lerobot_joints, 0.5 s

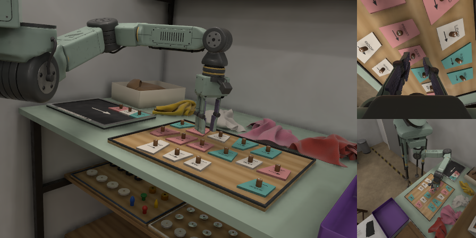R joints -57 104 84 106 75 91 40, 703 17 74, 0 0 -100, 100 -1 0, 32. Torso joints 543. Base. Camera 248 -710 319, 43 86 -26, 90 -42 9
{"j1.pos": -56.5, "j2.pos": 104.2, "j3.pos": 84.5, "j4.pos": 105.9, "j5.pos": 74.8, "j6.pos": 91.5, "j7.pos": 40.3, "grip.pos": 26, "t1.pos": 542.8, "forward.pos": 0.0, "left.pos": 0.0, "turn_left.pos": 0.0}

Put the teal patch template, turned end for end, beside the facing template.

{"j1.pos": -45.2, "j2.pos": 103.7, "j3.pos": 87.5, "j4.pos": 101.0, "j5.pos": 76.1, "j6.pos": 89.6, "j7.pos": 34.5, "grip.pos": 26, "t1.pos": 542.8, "forward.pos": -0.2, "left.pos": -0.2, "turn_left.pos": 0.0}
